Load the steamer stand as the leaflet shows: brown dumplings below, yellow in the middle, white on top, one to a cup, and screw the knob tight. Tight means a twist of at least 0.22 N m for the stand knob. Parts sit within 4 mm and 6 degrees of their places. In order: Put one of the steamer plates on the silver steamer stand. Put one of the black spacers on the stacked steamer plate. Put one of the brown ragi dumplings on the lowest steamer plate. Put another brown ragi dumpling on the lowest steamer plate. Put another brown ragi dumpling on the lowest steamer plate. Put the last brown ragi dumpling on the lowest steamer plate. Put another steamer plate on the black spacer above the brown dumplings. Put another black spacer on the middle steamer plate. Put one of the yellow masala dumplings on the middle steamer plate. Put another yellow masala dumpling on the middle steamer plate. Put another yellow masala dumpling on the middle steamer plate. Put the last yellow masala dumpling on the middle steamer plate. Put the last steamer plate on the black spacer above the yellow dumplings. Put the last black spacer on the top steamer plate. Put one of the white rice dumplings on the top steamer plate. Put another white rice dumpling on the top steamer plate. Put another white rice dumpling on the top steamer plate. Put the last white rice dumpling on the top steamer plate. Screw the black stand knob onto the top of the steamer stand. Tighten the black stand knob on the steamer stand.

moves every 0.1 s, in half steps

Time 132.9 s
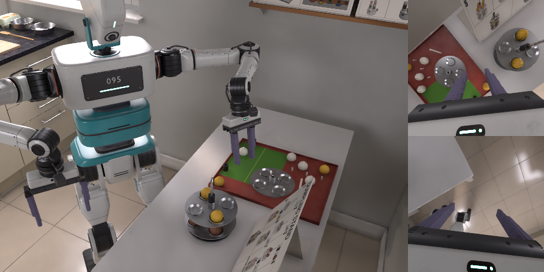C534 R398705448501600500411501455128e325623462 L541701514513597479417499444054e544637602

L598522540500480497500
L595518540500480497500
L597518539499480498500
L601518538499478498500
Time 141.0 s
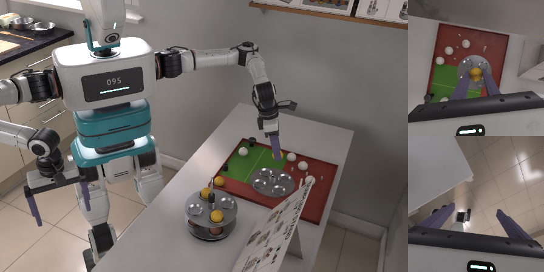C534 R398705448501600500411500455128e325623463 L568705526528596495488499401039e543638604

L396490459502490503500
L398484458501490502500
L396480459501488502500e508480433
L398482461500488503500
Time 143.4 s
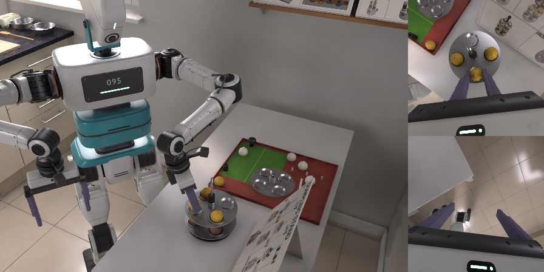C534 R398705448501600500411500455128e325623463 L496715472527596508529500404039e521637527

hold
L502504499
L502510499
L500512500500498500500
L500510500
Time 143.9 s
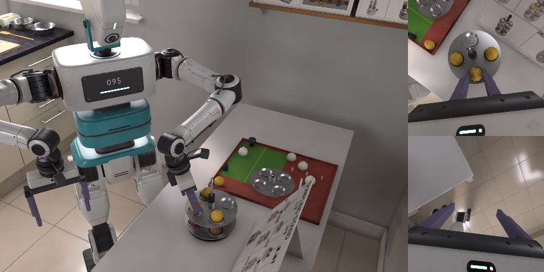C534 R398705448501600500411500455128e325623463 L496716472527596508529500404039e520638527

L500508500
L500506500
L500504500
hold
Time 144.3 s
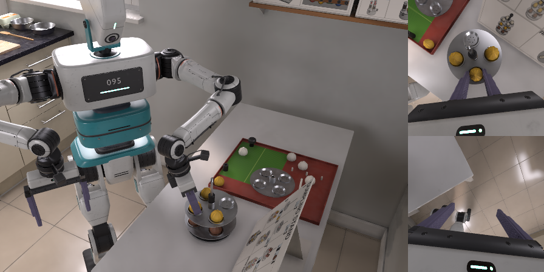C534 R398705448501600500411500455128e325623463 L496718472527596508529500404039e520638527

hold
L500500500498500501514
L500500500500500500513
hold
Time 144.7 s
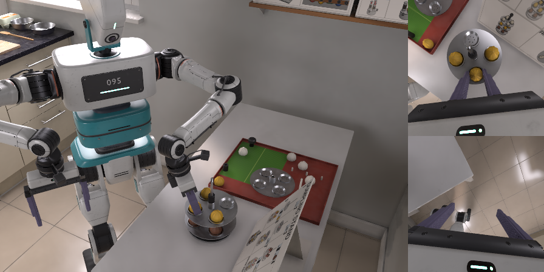C534 R398705448501600500411500455128e325623463 L496718472526596507529499404039e521638527

hold
hold
hold
hold
hold
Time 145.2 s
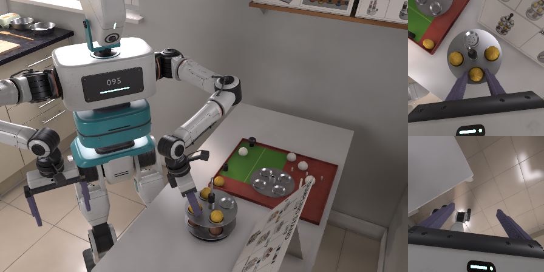C534 R398705448501600500411500455128e325623463 L496718472527596508529500404052e520638527

L500488500
L497476500
L494460499
L492448503498500501497
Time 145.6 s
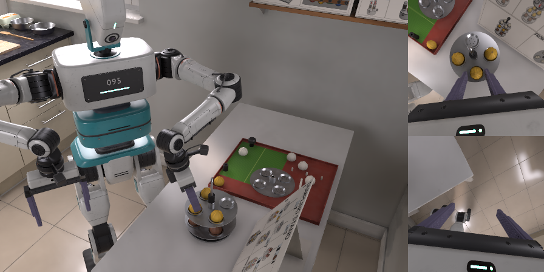C534 R398705448501600500411500455128e325623463 L496713472526596508529500404052e520636527

L491440514498500501509
L489440533500500503500
L491446556499500506500
L496458577500500510497
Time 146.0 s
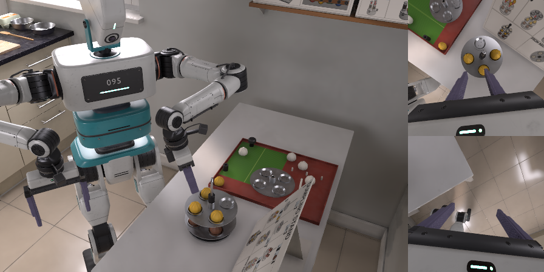C534 R398705448501600500411501455128e325623463 L493699481523597505529498404051e525630532

L516480590499498513500
L532502593498496514500
L541516591498496514500
L542524588498496514500e551516611
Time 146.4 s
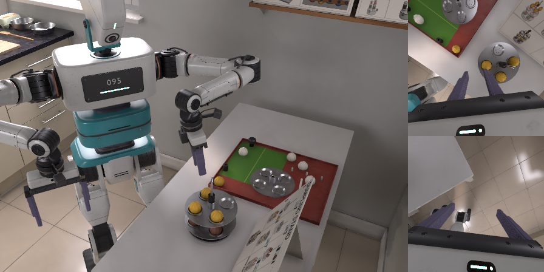C534 R398705448501600500411501455128e325623463 L499699499515599503531498405046e538631552

L541532584498496514500
L545540579498498511500
L545552573500498510500
L545562566499498508500
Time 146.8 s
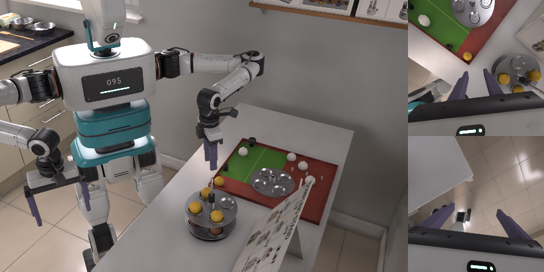C534 R398705448501600500411501455128e325623463 L510709518505600501533499406046e545636578

L545566559499498508500
L540566552497498507500
L529566536498500504500
L515562521
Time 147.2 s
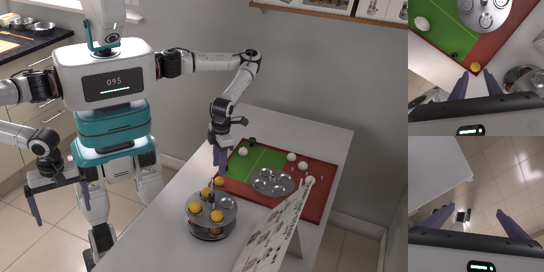C534 R398705449501600500411501455128e325623463 L517724528500600499534499406046e545642595

L506546508
L501530502
L500514500
hold
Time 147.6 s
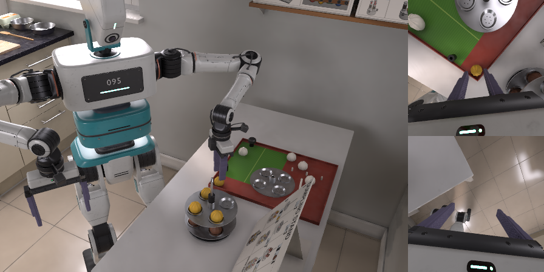C534 R398705448501600500411500455128e325623463 L518730528501600499534499406046e545643596

hold
L503508500500496500500
L506516501500494500500
L506520501501494502500
L506520501500494500500
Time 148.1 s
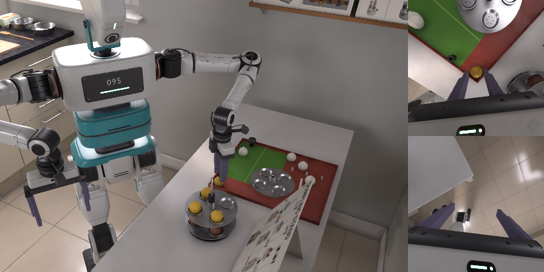C534 R398705448501600500411500455128e325623463 L518733529500600500537500407046e545644595

L504518499
L503516500
L501516502
L500514500
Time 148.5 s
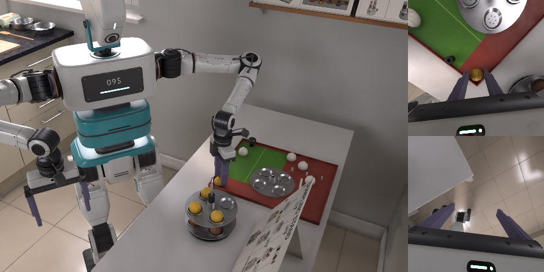C534 R398705448501600500411500455128e325623463 L519736529500600500538499408046e545645595

L500514500e501496492
L500514500
hold
L498502501501500502497
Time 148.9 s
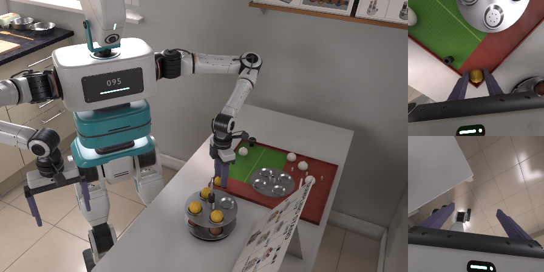C534 R398705448501600500411500455128e325624463 L519739529500600499538499408046e545645594

L500500500
L500500500500500500500
L500500500500500500509
hold
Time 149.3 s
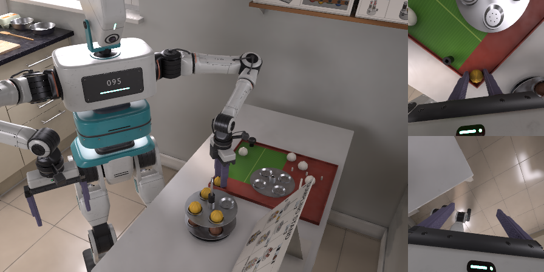C534 R398705448501600500411501455128e325624463 L519739529500600500538500408043e545645594

L500500500500500500497
hold
hold
hold
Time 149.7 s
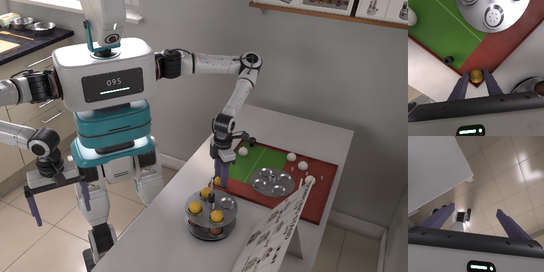C534 R398705448501600500411500455128e325624463 L519739529500600500538500408043e545645594

hold
L500500500500500500497
hold
hold
L500500500500500500496
L500500500500500500509
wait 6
L500488500
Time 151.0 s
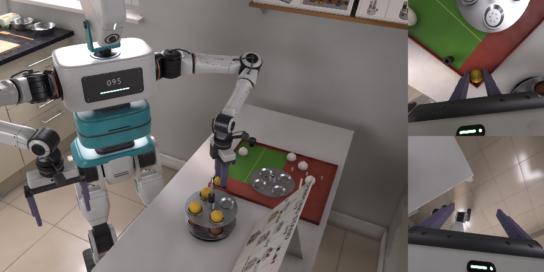C534 R398705448501600500411500455128e325624463 L519739529500600500538500408039e545645594

L501474502
L502456499
L503442498
L500436497
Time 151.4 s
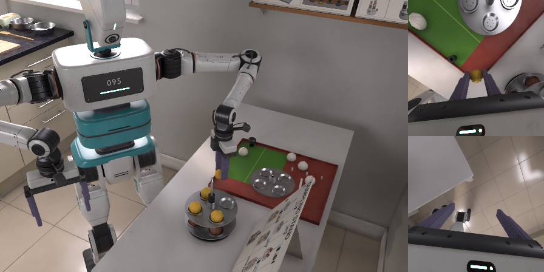C534 R398705448501600500411500455128e325624463 L519728528500600499538499408039e545643596

L498434494
L500428480
L505426462500502500500
L508436435500504500500
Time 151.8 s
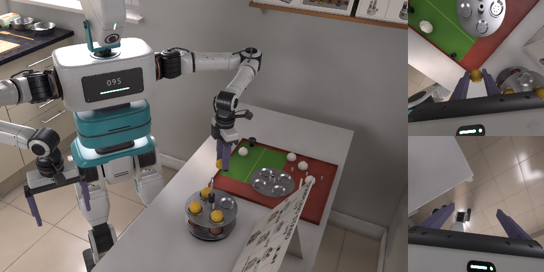C534 R398705449501600500411500455128e325624463 L520714524500600499538499407039e545640594

L511450413502506499500
L515460401502506499500e500478404
L514466396500506500500
L511476396497506500500
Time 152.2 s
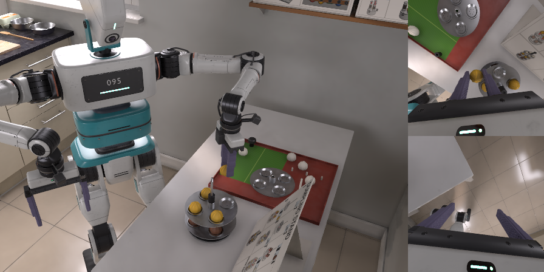C534 R398705448501600500411500455128e325623463 L522704503500600501533501406039e545635574

L509486397497506500500
L504508406
L500530421497504500500
L499546451
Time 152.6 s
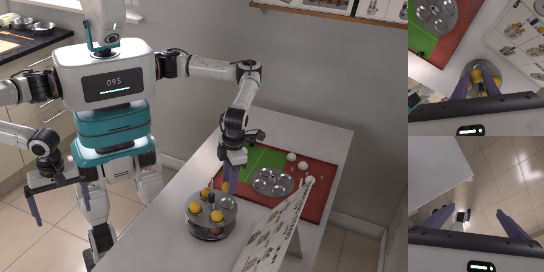C534 R398705448501600500411500455128e325623463 L523707481499600500530501404039e540636555

L502550479
L502544496
L501532502499500498500
L500518500
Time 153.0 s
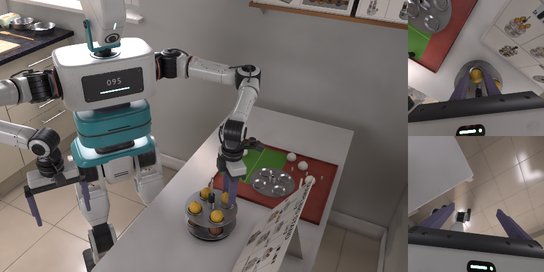C534 R398705448501600500411500455128e325623463 L523714480500600499530500404039e539640553

hold
hold
hold
L500504500
L500506500
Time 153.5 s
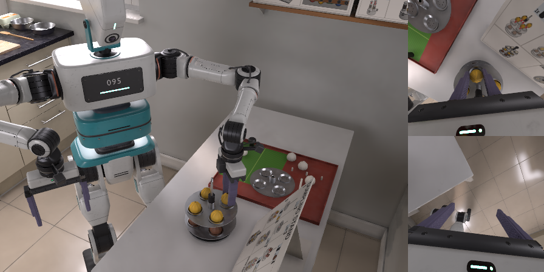C534 R398705448501600500411500455128e325623463 L523716480500600500530500404039e539640553

L501508502
L501510502
L500510500
L500506500
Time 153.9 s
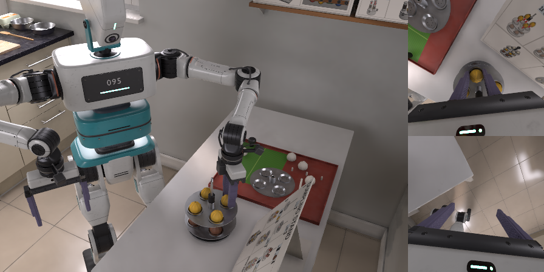C534 R398705448501600500411500455128e325623463 L523718480500600499530500404039e539641553

L498502501
hold
L500500500
hold
L500500500500500500514
L500500500500500500512
hold
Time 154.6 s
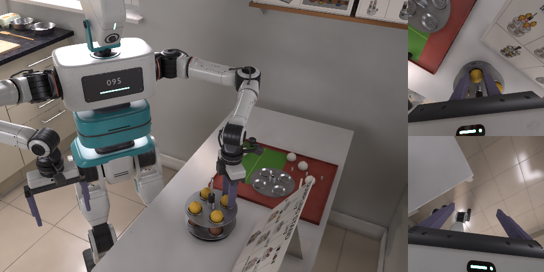C534 R398705448501600500411500455128e325623463 L523718480500600499530499404039e539641553

hold
hold
hold
hold
hold
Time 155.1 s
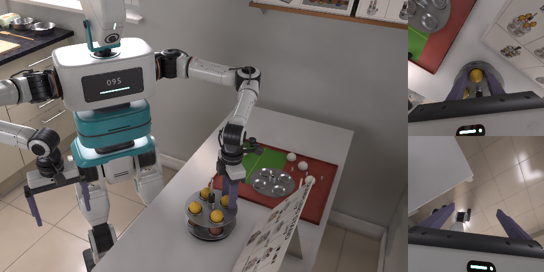C534 R398705448501600500411500455128e325623463 L523718480500600499530499404051e539641553

L500490500
L501476502e503482500
Re497504500 L503460500
L505450504500502500497
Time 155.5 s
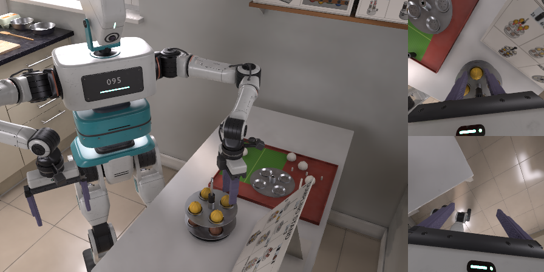C534 R398705448501600500411501455128e325623463 L524712481500600499529499404051e540638553

L514452517502508499509
L526456533502516496500
L541470550503524493500
L550484563503530490497
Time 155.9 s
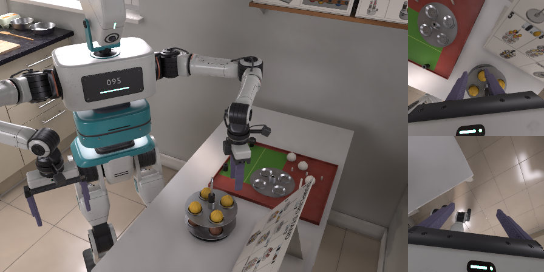C534 R398705448501600500411501455128e325624463 L531703489504600500515499401050e542635560

L552496566502532489500
L550504563501532487500
L551510557501532487497
L551514554501532487500
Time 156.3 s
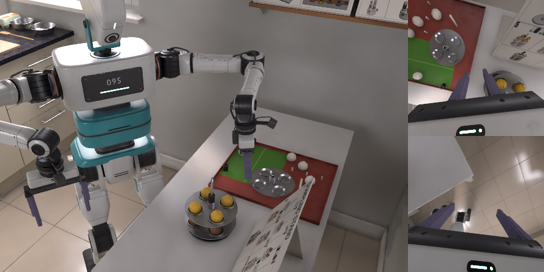C534 R398705448501600500411501455128e325624463 L542705502513599498490499400042e545636576

L550518553499530488500
L546520550498530487500
L545520552498532487500
L546520550496532488500
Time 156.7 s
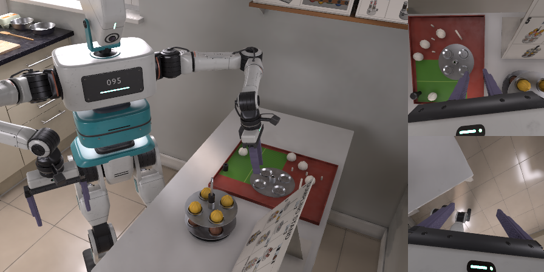C534 R398705448501600500411501455128e325624463 L552709514522597492467499406042e545638591

L548520549496530488503
L547518548495530489500
L544518547495532489500
L542518548495532489500
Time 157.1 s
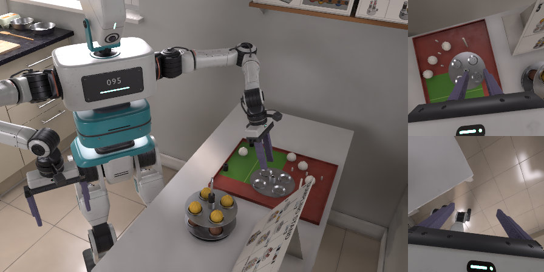C534 R398705448501600500411501455128e325624463 L562713524527595482445500417045e542640609

L543526546492532489497
L540534538491530491500
L528544522493524493500
L518550504494518495497
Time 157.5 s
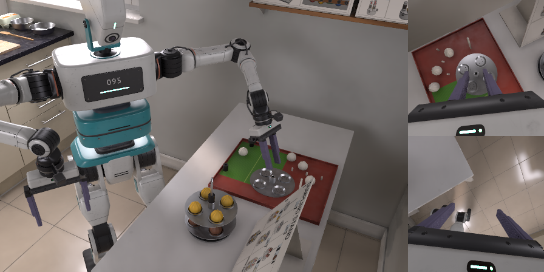C534 R398705449501600500411501455128e325624463 L570721531528592471429499430039e536640621

L510542497496512495500
L506528495498508497500
L502514496
hold
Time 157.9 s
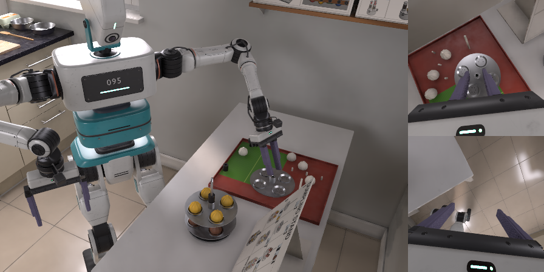C534 R398705448501600500411500455128e325624463 L571727530528591468425500433039e536641621

hold
L500500500500500500504
L500502500
L500510500
L503520500
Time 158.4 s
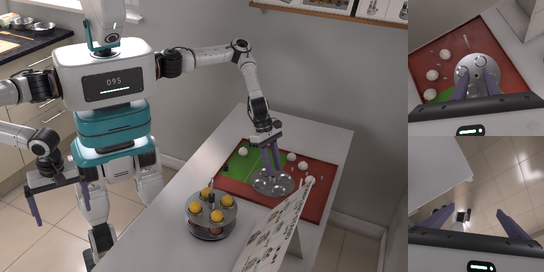C534 R398705448501600500411500455128e325624463 L571728530528591468425499433043e537641620

L503528500
L502530499500500500497
L500526497
L499522498
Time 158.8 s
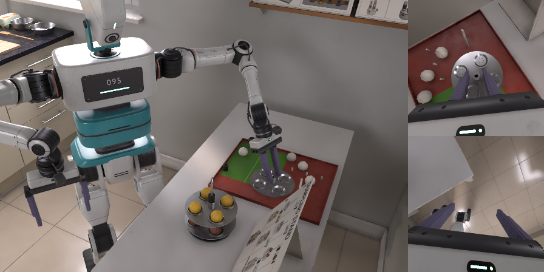C534 R398705448501600500411500455128e325624463 L571734529528591468425499433040e538641618

L501520502
L501518502
L500510500
hold
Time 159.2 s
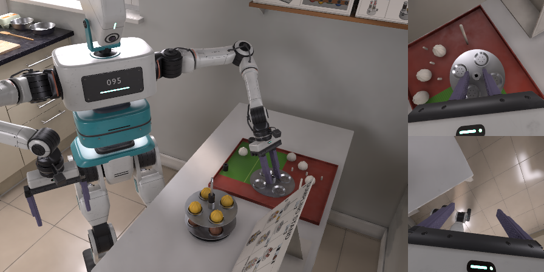C534 R398705448501600500411500455128e325624463 L571737530528591468425500433040e538642617

hold
L500500500500500500493
hold
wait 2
L500500500500500500493
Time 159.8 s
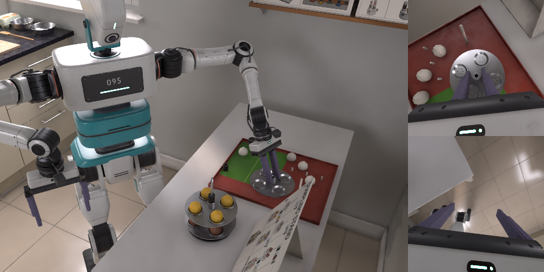C534 R398705448501600500411500455128e325624463 L571737530528591468425500433026e538642617

hold
L500500500500500500493
hold
L500500500500500500493
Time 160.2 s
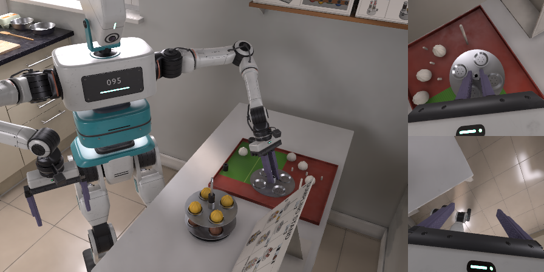C534 R398705448501600500411500455128e325624463 L571737530528591468425499433022e538642617

hold
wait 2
L500492500
L500482500
L499466498
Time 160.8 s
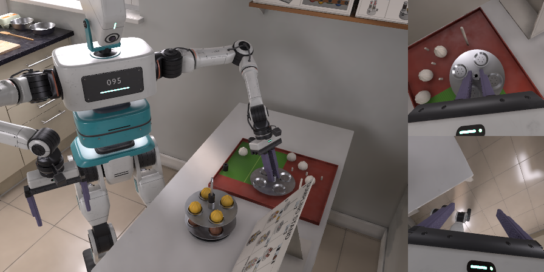C534 R398705448501600500411500455128e325624463 L571735530528591468425500433022e538641617

L500452500
L500442500
Re500498500 L500436500e490504520
L500432500
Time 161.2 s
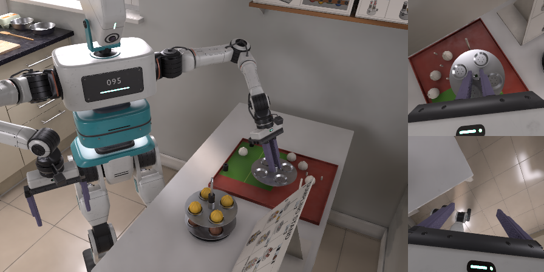C534 R398705448501600500411500455128e325624463 L571721530528591468425499433022e536641622

L498428497
L491424491
L483420480
L473424473
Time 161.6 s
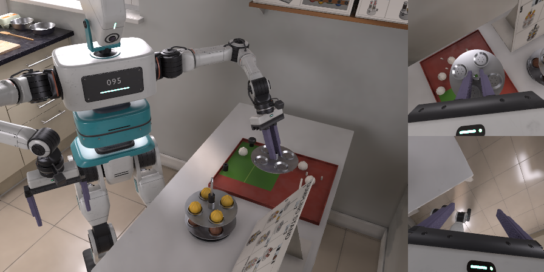C534 R398705448501600500411500455128e325624463 L568705527528591468425499433022e535641623

L463432465
L459436460
L456438460
L454440457
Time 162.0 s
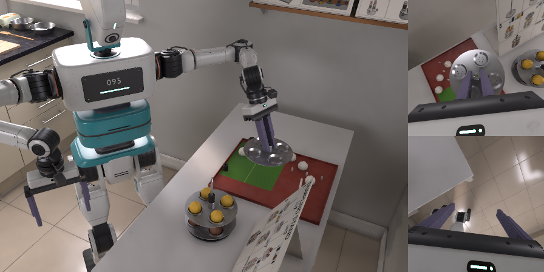C534 R398705448501600500411500455128e325624463 L559690518528591468425500433022e539639616

L450444455
L443450452
L439460450e516476434
L437470447500502500500
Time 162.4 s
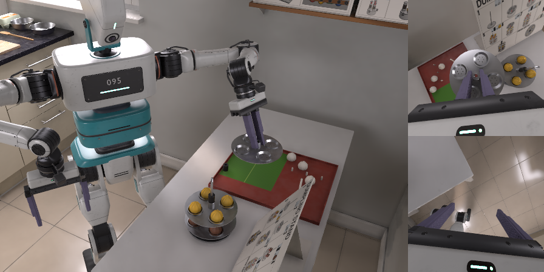C534 R398705448501600500411500455128e325624463 L547680508528591468425500433022e543636603

L436478442
L436490442
L437496444498502501500
L437498444e498478425
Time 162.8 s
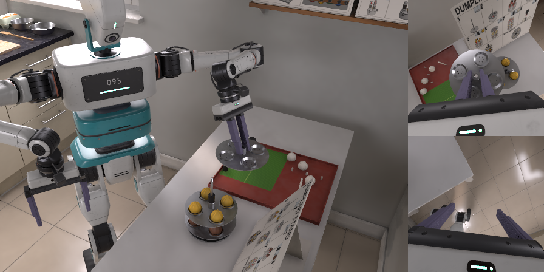C534 R398705448501600500411500455128e325624463 L534678497528591468425500434022e545631586

L433500442
L434500439500502500500
L438502441
L440502444
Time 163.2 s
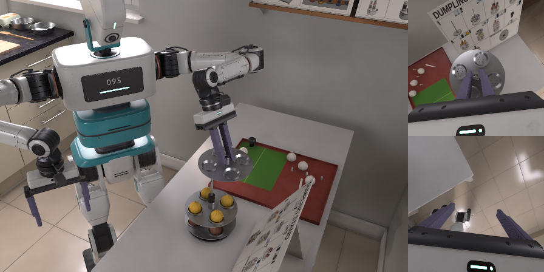C534 R398705448501600500411500455128e325623463 L519679482527591468424500435022e543627567

L445502451498502501500
L458508462e482492451
L470518472
L482520486
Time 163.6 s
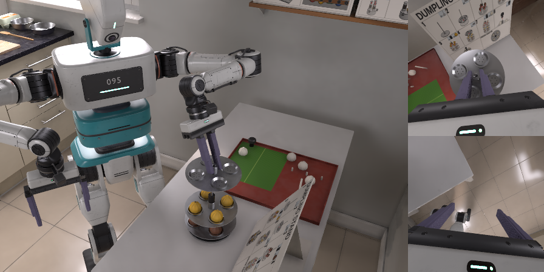C534 R398705448501600500411500455128e325623463 L510682474527591468424499435022e539626555

L492518496500502500500
L500510500
hold
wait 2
L498500501
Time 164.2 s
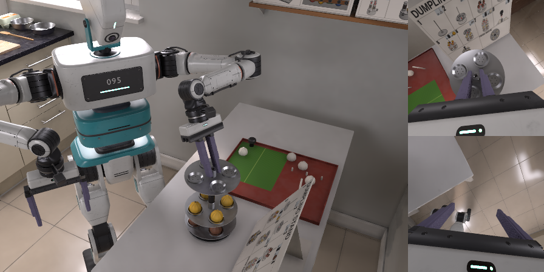C534 R398705448501600500411500455128e325623463 L510684474526591468423500436022e539627554

L499502498
L499504498
L499504498
L500504500
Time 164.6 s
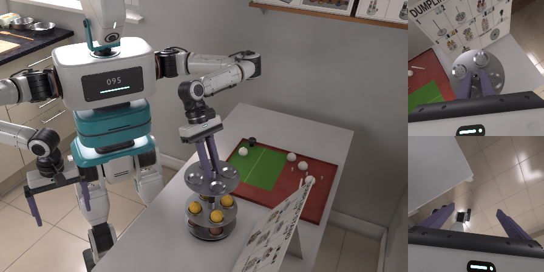C534 R398705448501600500411500455128e325623463 L510684474527591468423500436022e539627554

L500506500
L500506500
L500508500
L500512500
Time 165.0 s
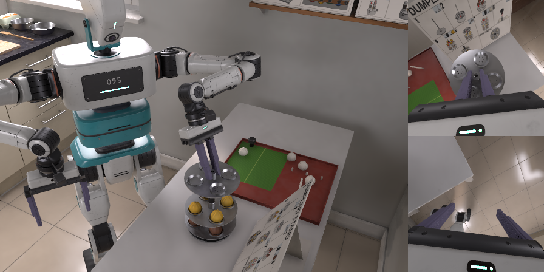C534 R398705448501600500411500455128e325623463 L510686474527591468423500436022e539628554

L501516502
L501522502
L498528501
L498530501
